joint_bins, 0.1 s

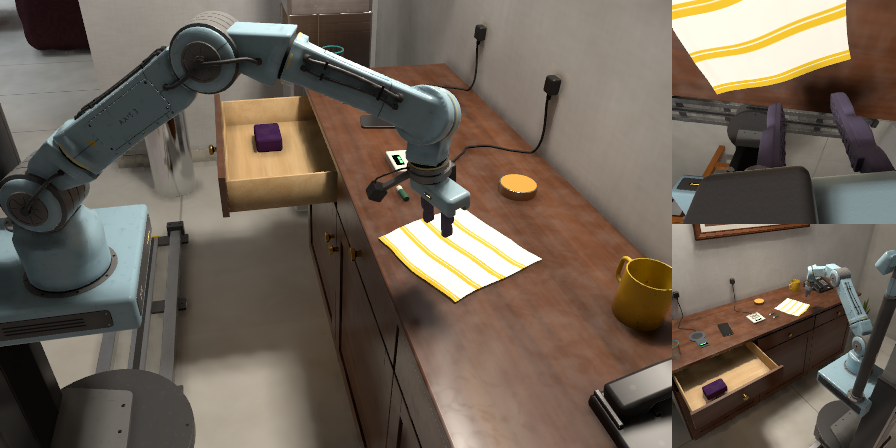R joints 15 47 -3 64 -12 73 -59, 701 -171 282, 15 6 -99, 32 -95 -1, 38. Torso joints 435. Base. Camera 387 -910 815, 16 80 -57, 98 -19 1

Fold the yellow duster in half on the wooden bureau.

132 137 130 117 127 131 121 135 128 128 128 128
